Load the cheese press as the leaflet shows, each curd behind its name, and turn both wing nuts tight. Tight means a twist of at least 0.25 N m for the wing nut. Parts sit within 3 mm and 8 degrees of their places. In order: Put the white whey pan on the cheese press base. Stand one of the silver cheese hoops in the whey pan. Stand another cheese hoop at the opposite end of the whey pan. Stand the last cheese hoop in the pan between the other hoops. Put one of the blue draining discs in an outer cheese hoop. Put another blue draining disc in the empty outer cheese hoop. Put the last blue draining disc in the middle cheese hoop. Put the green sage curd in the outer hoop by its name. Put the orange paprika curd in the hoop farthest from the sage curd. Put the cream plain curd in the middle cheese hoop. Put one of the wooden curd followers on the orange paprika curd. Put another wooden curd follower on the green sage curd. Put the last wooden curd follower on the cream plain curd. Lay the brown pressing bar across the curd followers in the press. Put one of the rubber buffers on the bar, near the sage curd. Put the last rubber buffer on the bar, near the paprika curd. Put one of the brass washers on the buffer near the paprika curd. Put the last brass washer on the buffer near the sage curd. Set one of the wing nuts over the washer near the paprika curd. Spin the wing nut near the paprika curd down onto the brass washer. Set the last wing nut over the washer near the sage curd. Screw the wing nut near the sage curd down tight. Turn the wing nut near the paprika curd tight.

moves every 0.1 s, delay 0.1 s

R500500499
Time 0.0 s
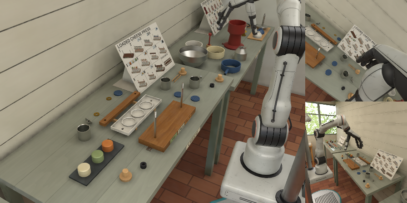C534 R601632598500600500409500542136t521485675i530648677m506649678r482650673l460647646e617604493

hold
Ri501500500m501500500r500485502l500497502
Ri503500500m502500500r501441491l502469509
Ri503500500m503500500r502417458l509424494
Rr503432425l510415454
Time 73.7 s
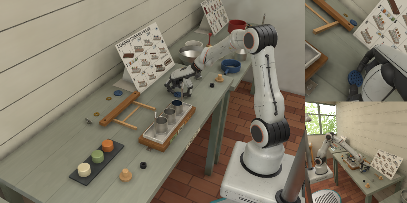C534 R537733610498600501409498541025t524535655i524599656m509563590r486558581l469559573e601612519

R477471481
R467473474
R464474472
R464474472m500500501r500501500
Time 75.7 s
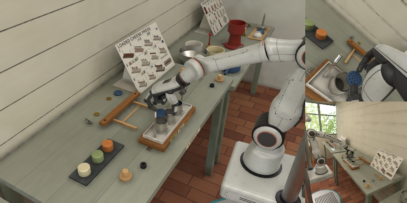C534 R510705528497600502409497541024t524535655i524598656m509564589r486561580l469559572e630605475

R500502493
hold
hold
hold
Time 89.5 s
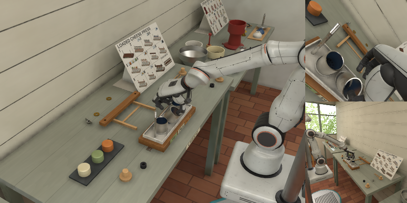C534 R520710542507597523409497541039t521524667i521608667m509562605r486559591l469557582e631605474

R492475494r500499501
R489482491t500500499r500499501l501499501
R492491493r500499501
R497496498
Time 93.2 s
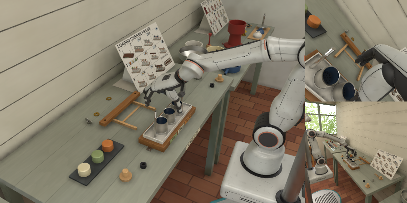C534 R511700538506597522408497540128t521494677i534640678m509645678r486557594l470555585e629604476

R451500489497496501500t500511500i500488500m500488500
R450500488497496502500t500513500i500489500m500488500
R450500488496496502500t500514500i500488500m500488500
R451500487496496502500t500511500i500488500m500488500
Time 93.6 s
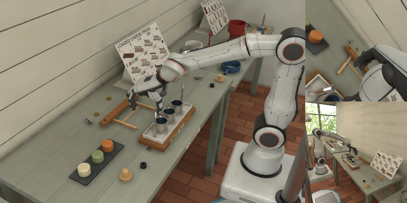C534 R491701533505598517406499535094t521510677i534624678m509628678r486557594l470555585e613603483

R454500481496496503500t500509500i500488500m500488500
R459500472496495503500t500507500i500495500m500488500
R466501465496495503500t500501500i500495500m500495500
R471503460496496503500t500502500m500495500
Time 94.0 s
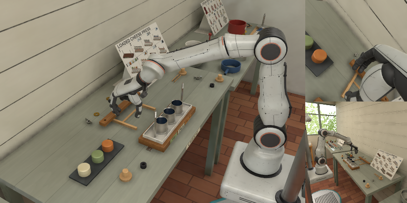C534 R470702524504599512404500529066t521524677i534610678m508612678r486557594l470555585e597605487

R474507458496496502500m500499500
R475510458497496502500t501508499i500495499m500496499r500500497l500501497
R475512459496496502500t500501500i500499500m500499500r500500501l500501500
R475512458496496502500i500501500r500500501l500500501
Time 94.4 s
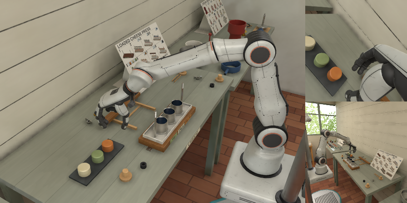C534 R458705506502600507403500524059t521527677i534606678m508608677r486557593l470555584e588607486

R475512460496496501500
R477511462496496501500
R481509469496497502500
R487506477497498502500
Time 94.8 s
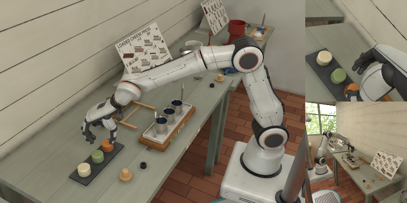C534 R446711489502600503402501518060t521526677i534607678m508607678r486557594l470555585e577611483

R494502489
hold
hold
hold
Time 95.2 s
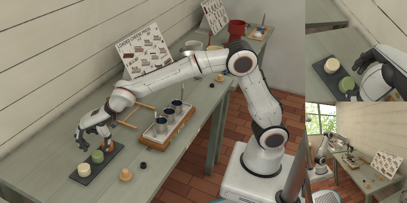C534 R442713482500600500401500516060t521526677i534607678m508607678r486557594l470555585e574613482

R501499500
hold
R502502500
R503509499
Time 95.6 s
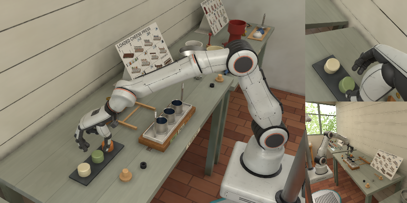C534 R442713482500600500401500516060t521526677i534607678m508607678r486557594l470555585e574613482

R503515499
R503517500
R502515501
R502512501
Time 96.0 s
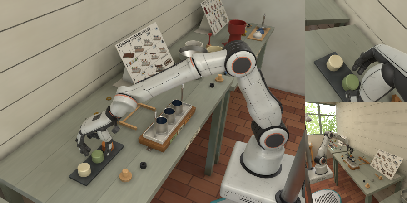C534 R443720482500600500401500516060t521526677i534607678m508607678r486557594l470555585e572614482

R501506500
hold
hold
hold
hold
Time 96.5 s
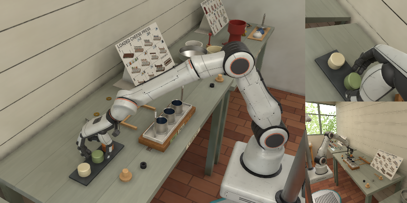C534 R443722482500600500401500516060t521526677i534607678m508607678r486557594l470555585e571615482

hold
R502498501
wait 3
Rt500505500i500495500m501495500
hold
Rt500505500i500495500m500495500
Rt500504500i500495500m500495500
Rt500504500i500495500m500495500
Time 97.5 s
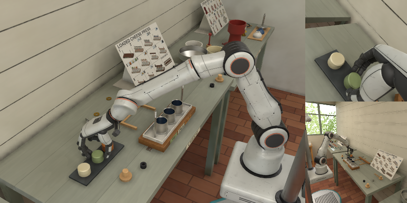C534 R443722482500600500401500516050t521531677i534602678m509602678r486557594l470555585e571615482

Rt500504500i500495500m500495500
Rt500499500i500495500m499500500
Rt500503499i500499499m500499499
Rt500509498i499498499m500497499r500500497l501501497
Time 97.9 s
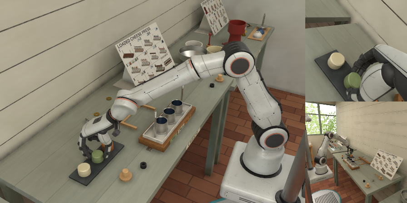C534 R443722482500600500401500516044t521532677i534597678m509598678r486557594l470555585e571615482

Rt501514497i499496499m500495499r500500496l501501496
Rr500500496
Ri499494499m500494498r500500496l501501496
Rr500500496
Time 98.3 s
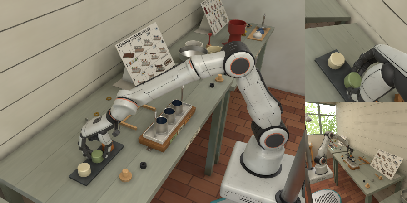C534 R443722482500600500401500516042t521535676i534598678m509598678r486557590l470556581e571615482

Rr500501496l500501497
Rr500501496l500501497
R502492502
R504481503r500501496l500501497
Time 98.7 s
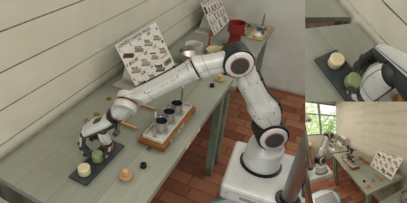C534 R443722482500600500401500516042t521535676i533598678m509598677r486558585l470558577e571615482

R509471509
R517467518500501500500r499501497l500501497
R523466525500502500500
R527466528500502500500r499502498
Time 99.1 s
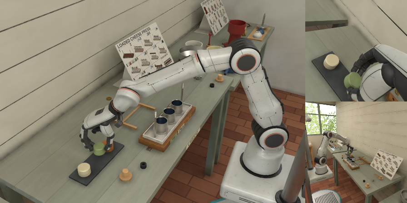C534 R447712486499600500401499517042t521535676i533598678m509598677r486559581l469559574e578611483

R528468530499502499500
R529472532500502499500
R532478533500502499500
R533484535500502499500
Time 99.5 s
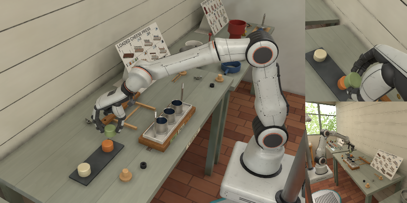C534 R458699498499600500402499520042t521535676i533598678m509598677r485560580l469559572e592606485

R534490537500502499500
R535495537500502499500
R537498536500502498500
R538500534500502498500
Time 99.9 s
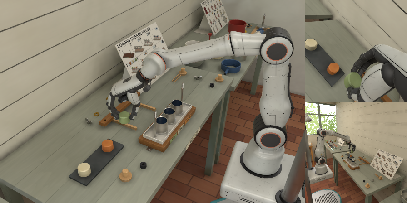C534 R472694514498600499403499522042t521535676i533598678m509598677r485560580l469559572e604604485

R541502524501503499500
R547506511
R549508502501502499500
R548509500500502499500
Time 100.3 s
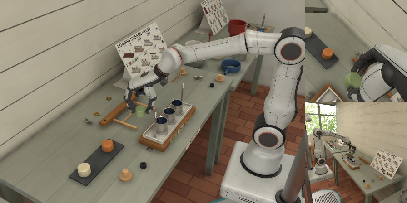C534 R490695524499600500403499526042t521535676i533598678m509598677r485560580l469559572e616603482

R542508499500502498500
R533506499
R521504500500501498500
R509502500
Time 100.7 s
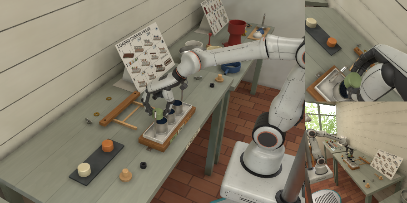C534 R508698523499600500404499528042t521535676i533598678m509598677r485560580l469559572e631605475

hold
hold
hold
hold
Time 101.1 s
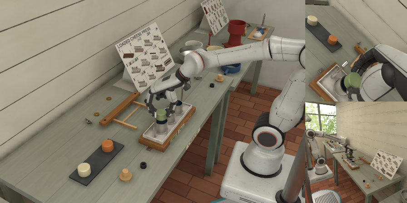C534 R510699523500600500404500529042t521535676i533598678m509598677r485560580l469559572e632605474

hold
hold
R500500501
hold
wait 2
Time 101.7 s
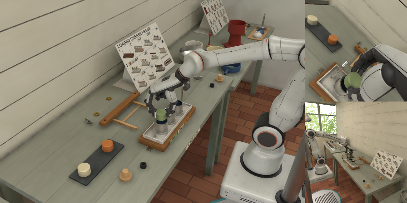C534 R510699523500600500404500529042t521535676i533598678m509598677r485560580l469559572e631605474

R501500500
R501502499500500501500
R502504499
R502505500500500501500
R502505500500500501500
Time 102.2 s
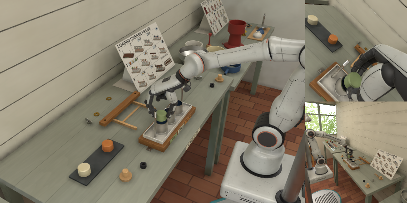C534 R510700523499600500404499529042t521535676i533598678m509598677r485560580l469559572e632605474

R501504500500500501500
R501504500
R501504500
R500504500
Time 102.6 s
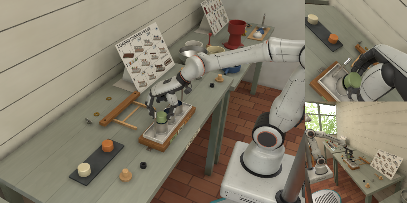C534 R510703523498600500404498529042t521535676i533598678m509598677r485560580l469559572e632605474

R500504500
R501505500
R501505500
R500503501
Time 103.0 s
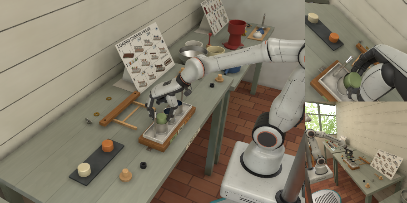C534 R510705523498600500404498529042t521535676i533598678m509598677r485560580l469559572e631605474

hold
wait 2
Rt501505499i500497499m500497499
Rt500499500i500499500m500499500
Ri500501500m500501500
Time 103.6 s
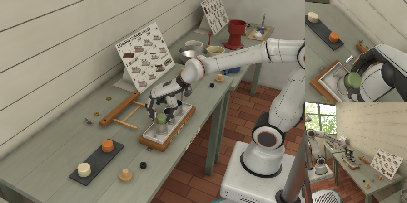C534 R510705523498600500404498529042t521534676i534597678m509597677r485560580l469559572e631605474

Rt500499500i500502500m500502500
Rt500499500i500503500m500503500
Rt500498500i500503500m500503500
Rt500494500i500507500m500507500r500500504l501498504
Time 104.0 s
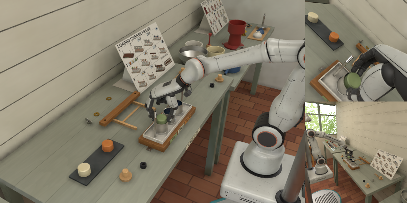C534 R510705523498600500404498529046t521532676i534600678m509599677r485560580l469559572e631605474

Rr500498505l500498504
Rr501496506l501497508
Rm500502500r500498507l500499505
R498496500i500501500r500499506l500500504
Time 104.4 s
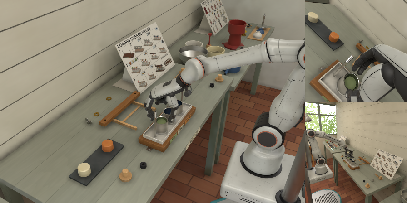C534 R510705523498600500404498529058t521527676i534606678m509606677r486558585l469557577e631605474

R494489500500499500500r500501505l501500502
R482488500500498500500r500500503l501500502
R467494501500496500500r500500503l501500502
R456499501500495500500l500500502
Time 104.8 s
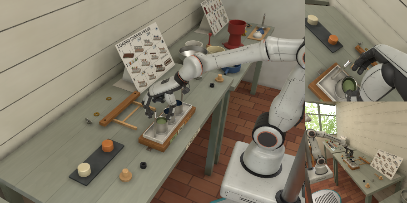C534 R506702523498600500404498527060t521526676i534607678m509607677r486557592l470556582e629604476

R452500501500495500500l500499502
R452499497500495500500
R453499491500495501500
R456500482500494502500l501500500
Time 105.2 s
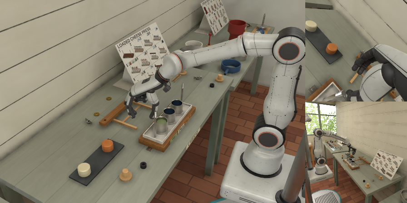C534 R487702523500600500402500520060t521526676i534607678m509607677r486557594l469555584e610603484

R460504475500494502500
R464508471500495501500
R466513469500495501500
R467516470499495502500
